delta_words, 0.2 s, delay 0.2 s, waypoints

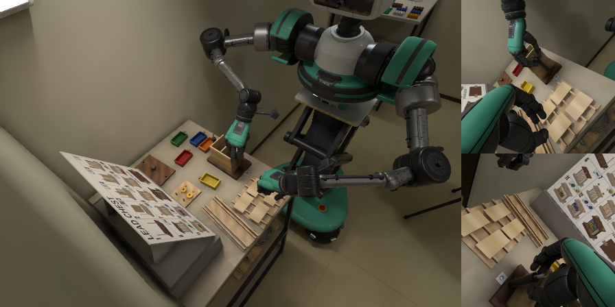R -32 757 609, -6 100 4, -46 0 -89, 20, tips 14 29 124, 24 64 125, 6 65 126, -10 41 65, -22 40 58. L 70 708 399, -7 100 -5, 58 0 -81, 13, tips 15 -33 124, 24 -61 125, 7 -61 125, -10 -40 66, -21 -39 60. Base. Camera 1672, -7 78 63, 100 9 0

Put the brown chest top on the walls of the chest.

R up 20 tipaway 0 close 1t500500500i500499500m500500500r500500501l501500501 L right 0 ccw 1 open 1t500500500i501499500m500500500r500500500l500500500 B500500500
